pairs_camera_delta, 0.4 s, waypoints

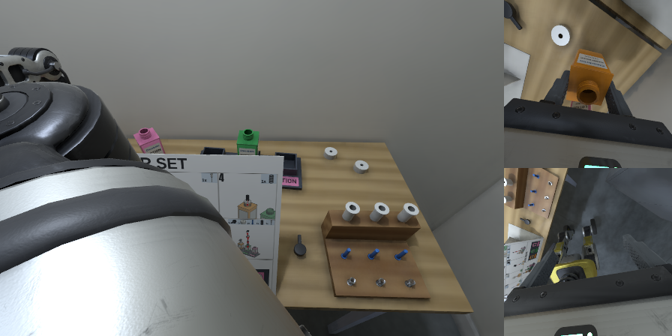R 291 134 55, 0 66 75, 62 59 -52, 110. L -422 -64 605, 0 66 75, -24 -73 64, 55. Base. Head 52 49. Camera 533, 0 -66 -75

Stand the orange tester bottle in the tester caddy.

R: position x=+0 y=+0 z=+0 | L: position x=+76 y=+20 z=-48 rotation rx=-0.2 ry=+18.7 rz=+21.1 grip=-10 | base forward=+0 left=+0 turn_left=+0.0 | head pan=-0.1 tilt=-0.1
